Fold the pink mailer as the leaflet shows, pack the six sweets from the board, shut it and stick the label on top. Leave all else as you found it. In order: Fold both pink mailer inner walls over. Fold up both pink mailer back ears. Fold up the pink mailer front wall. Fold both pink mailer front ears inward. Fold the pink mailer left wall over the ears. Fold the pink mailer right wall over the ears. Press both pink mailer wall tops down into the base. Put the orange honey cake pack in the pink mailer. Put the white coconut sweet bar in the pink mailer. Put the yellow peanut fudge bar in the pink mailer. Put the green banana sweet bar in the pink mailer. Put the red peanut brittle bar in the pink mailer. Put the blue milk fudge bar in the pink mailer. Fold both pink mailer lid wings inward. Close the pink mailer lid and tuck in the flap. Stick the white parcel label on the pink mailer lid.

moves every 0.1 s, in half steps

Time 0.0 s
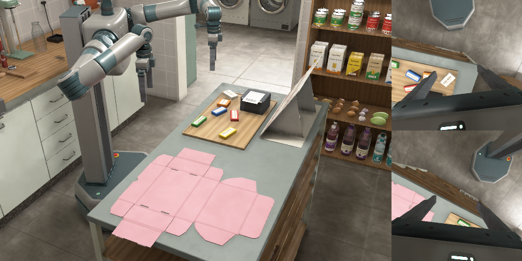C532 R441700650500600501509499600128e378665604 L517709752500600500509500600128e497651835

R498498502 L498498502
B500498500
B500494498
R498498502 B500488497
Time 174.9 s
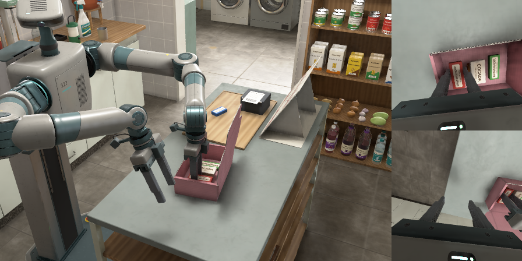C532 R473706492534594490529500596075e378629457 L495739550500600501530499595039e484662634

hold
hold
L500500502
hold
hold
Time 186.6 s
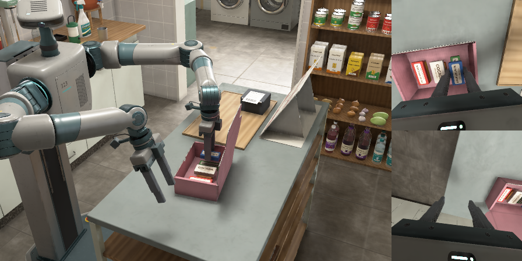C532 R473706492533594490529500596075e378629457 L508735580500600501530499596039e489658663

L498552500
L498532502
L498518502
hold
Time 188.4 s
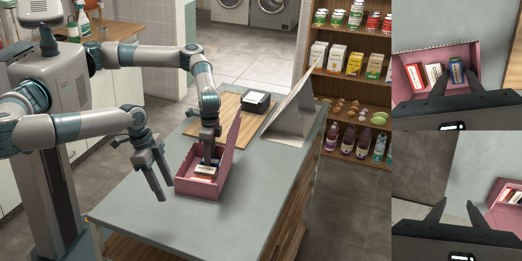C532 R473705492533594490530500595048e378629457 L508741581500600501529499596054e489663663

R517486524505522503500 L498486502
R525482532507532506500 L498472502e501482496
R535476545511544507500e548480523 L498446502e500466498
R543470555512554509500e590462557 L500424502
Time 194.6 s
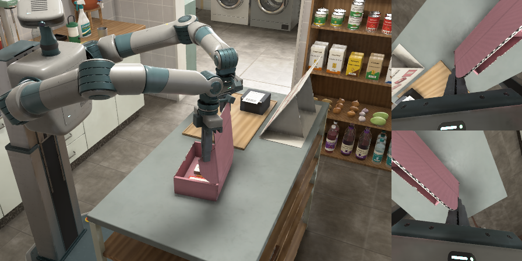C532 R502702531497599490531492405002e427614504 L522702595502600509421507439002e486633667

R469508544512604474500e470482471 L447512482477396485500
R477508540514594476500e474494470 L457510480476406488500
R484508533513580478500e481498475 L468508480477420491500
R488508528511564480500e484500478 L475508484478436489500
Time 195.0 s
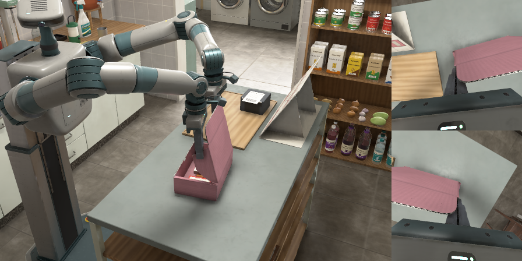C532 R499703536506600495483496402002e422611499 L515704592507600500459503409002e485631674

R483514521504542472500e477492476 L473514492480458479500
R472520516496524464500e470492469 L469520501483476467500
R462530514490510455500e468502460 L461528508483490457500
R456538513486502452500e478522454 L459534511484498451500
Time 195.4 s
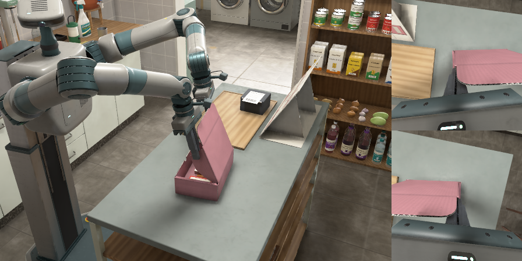C532 R495707540524597493460503408002e417609494 L511707591524597491481495402002e484629680

R459546511483498449500e489538457 L462542514485500447500
R463550510483496449500e505548468 L464546512486502445500
R467552509480496450500 L469548511488504446500
R472552508480494454500e534574487 L473548512491506449500
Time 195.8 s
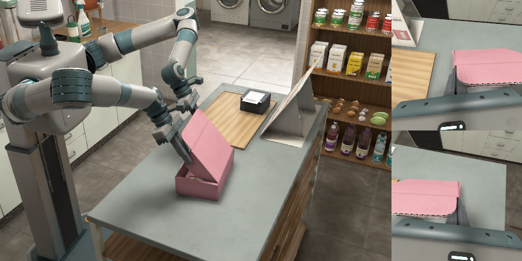C532 R490714541551585485464505407002e416615488 L505714593551584483478494403002e484631684

R476550505479494456500e540598485 L477546511493508451500
R481548504480492461500 L479544510494508456500
R485542503481494465500 L484538507495506460500
R487538501484496470500e537594500 L487534503495504466500
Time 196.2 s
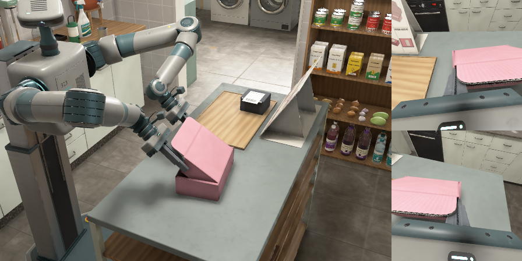C532 R486721542570568479468503405002e422629487 L502722595570568478473497404002e487641679

R489530502487498477500e529586498 L489526502496504474500
R492522500491500484500e518572494 L492518500498502483500
R496506499497500497500e501532488 L496504499501502496500
R500492498502500511500e487492487 L500490498504500509500
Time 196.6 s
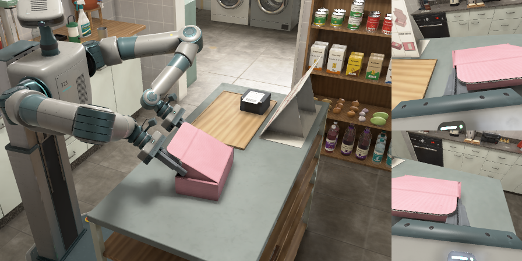C532 R485725542578558476469501405002e426640487 L501726595578558476471498404002e488648675

R503482497505500524500e476460486 L503478497507500522500
R503478497506500526500e473448486 L503472497508500526500
R500482498506500520500 L501476496
R500490500504500511500 L501484496504500511500
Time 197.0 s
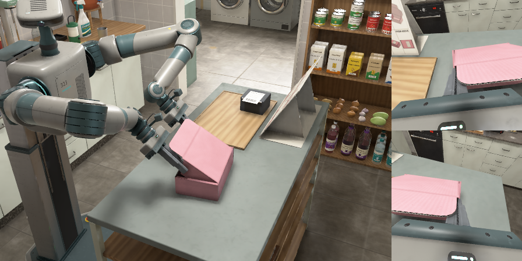C532 R486722542570568478470501405002e422633485 L502722595570568478472499404002e487640679

hold
hold
R498500500
hold
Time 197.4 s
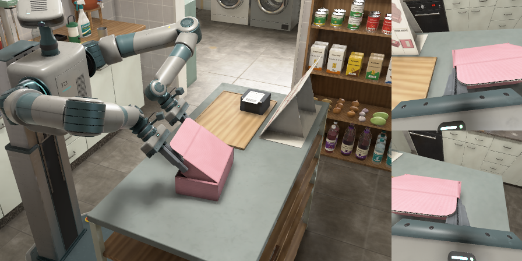C532 R486721542569569479469501405002e421632484 L502722595569569479472498404002e487639679

R498500500500500502520 L497496497500500500520
hold
hold
hold
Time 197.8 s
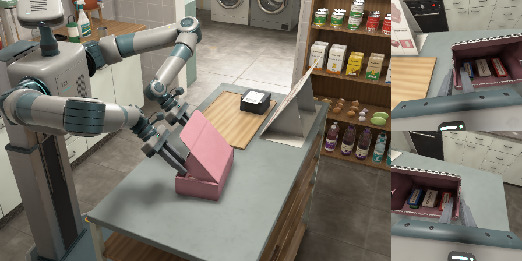C532 R486721542568570478469501405022e421632484 L502722594569570479472498404022e487639679

R496496501 L498496502
R489488502500500502500 L490486506502502500500
R479478503499498504500 L479476510503504503500e493472505
R466464507499498506500 L466462513
R457458507 L459456517503502505500
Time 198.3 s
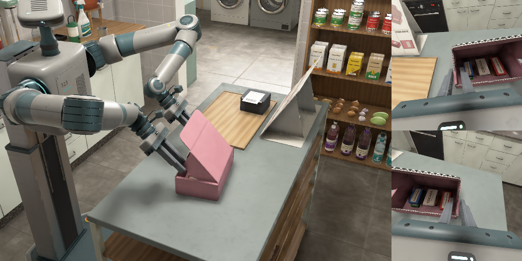C532 R484719542567571479470500405022e420630484 L500719595568570478470499405022e486636680

R455460490501500506500e467462484 L469460530503500507500
R460468468e451470464 L486466546503500507500
R467476454505500507500e437480453 L502474556503500507500
R475484449508500508500e428494439 L514474556505502505500
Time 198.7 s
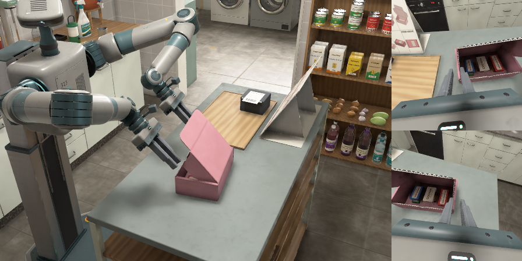C532 R478714540565573479470499405022e414625480 L496714600566572479470500405022e483631686

R479486448526500512500e399502420 L525456551511510507500
R482488451547502519500e372516403 L535432543521518509500
R487486468570502524500e357526400 L541406519528530512500
R492482488588502528500e365546410 L538388496534538514500
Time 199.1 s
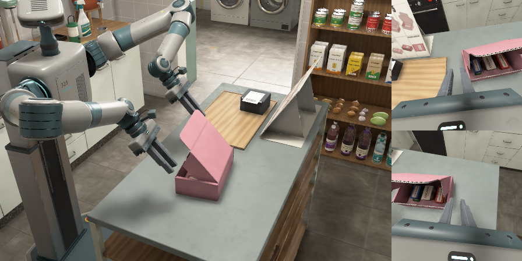C532 R475712531558581494469515406022e396626467 L502705608561577481462507408022e478623698

R501476506596502528500e385580419 L529390470537548517500
R507470514601504527500e409616430 L518406449541556519500
R509468516601504527500e427640440 L505428433543564520500
R507468514599504526500e446636457 L491454420542570522500
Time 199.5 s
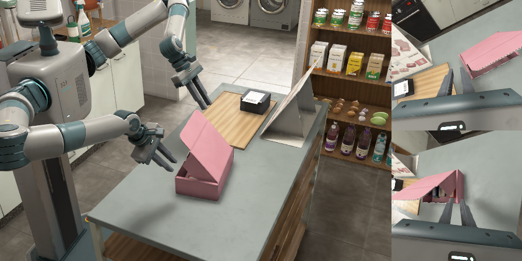C532 R475709532544582536461554425022e380640455 L506690602547586483438520424022e472610695

R506466512598502528500 L478472415544576524500
R503462513600502529500 L470484407543582528500
R503456513604502530500 L465490402540590530500
R506454512610502531500 L462492395538596533500
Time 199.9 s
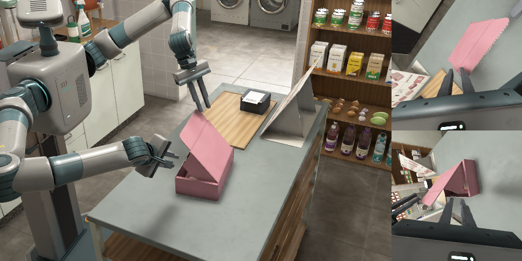C532 R476704534534559574449577462022e375658451 L502686588528595489410522463022e475608679

R507450506612504531500 L461490393533600536500
R508452502608502531500 L461488399527596537500
R506458499589502524500 L468488417520580531500
R504468501566500517500 L476490443514558522500
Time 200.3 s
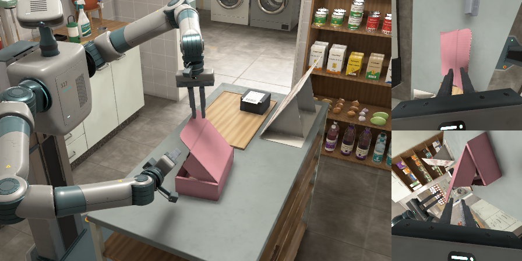C532 R478697533529515594436576508022e375676452 L497685571505600497401505515022e478615658

R501480504539500511500 L484494470508534512500
hold
hold
hold
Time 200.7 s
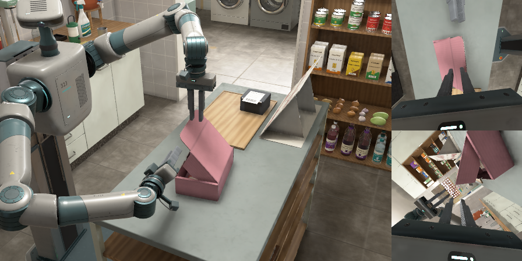C532 R478695533529501596432571520022e375682453 L495684567499600500404499529022e478617651

hold
L500498502
hold
R499498506 L501496504
R498498508 L503496507
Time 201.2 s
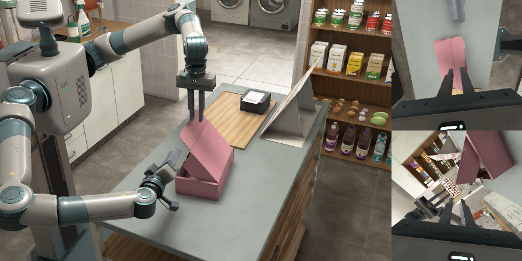C532 R478695533529500596432571520022e375682453 L496684567500600500404499530022e478617651

hold
R499498506
hold
hold
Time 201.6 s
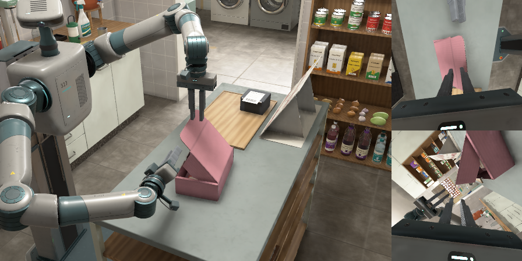C532 R478695533529501596432571520022e375682453 L496684567500600500404500530022e478617651

R510490519500500500518 L497498503500500500540
R520484537 L497498503500500500540
R528484566 L497498503500500500540
R530490585 L499498504500500500521
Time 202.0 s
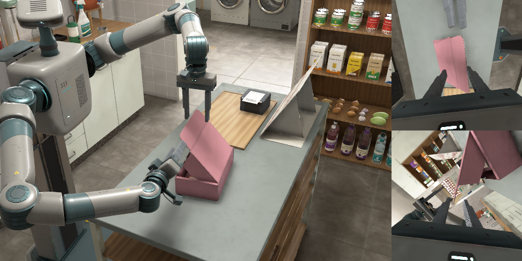C532 R481693539529500596432571520040e378682454 L496684567500600500404499529075e478617651

R526496584
R521498572
R512498548500502500500
hold
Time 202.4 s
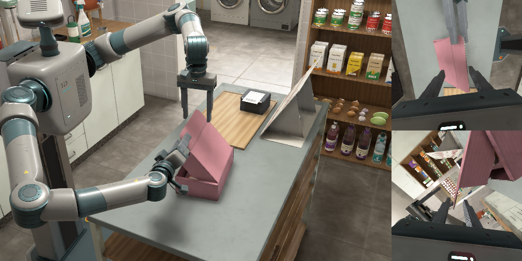C532 R485693550529500596432570520040e385683457 L496684568499600500404499530076e478617651

hold
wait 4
L497500503
hold
hold
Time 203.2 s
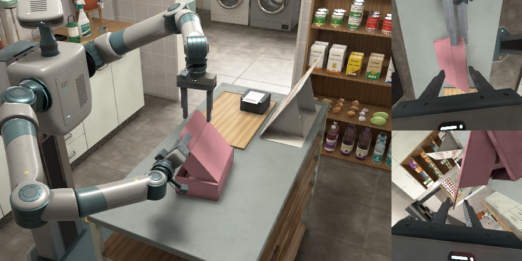C532 R485693550530500596432570521040e385684457 L496684567500600500404499529076e478617651

hold
R498498502500500500460
hold
hold
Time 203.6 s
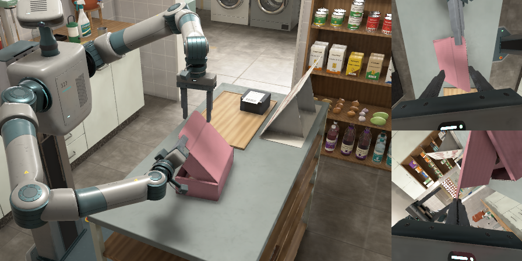C532 R485693550530500596432570521002e385684457 L496684568500600500404499529076e478617651

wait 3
R499498504498500498500
R493506505494500480500e502506502
R486514507486500460500
R480526508480500434500
